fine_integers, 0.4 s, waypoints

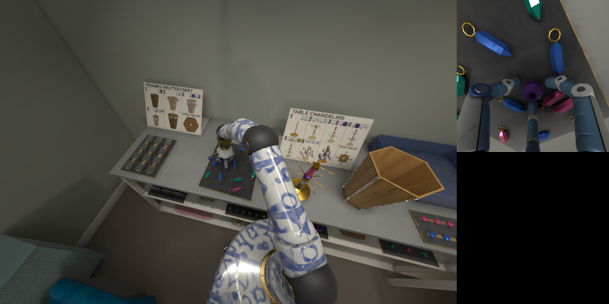R 487 370 847, 0 0 -100, 90 44 0, 47, tips 0 -33 146, 27 16 146, -27 15 146. Base. Head 20 52. Camera 11 177 1607, 58 21 -79, 34 -94 0
48722,36991,84688,16566,26683,-23,4718,0,-3255,14603,2722,1581,14591,-2665,1531,14588,0,0,0,3480,9083

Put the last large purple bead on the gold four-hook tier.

48688,36968,84529,16465,26702,-61,3279,0,-2283,14682,1909,1099,14672,-1876,1084,14645,-2,49,5,3475,9083
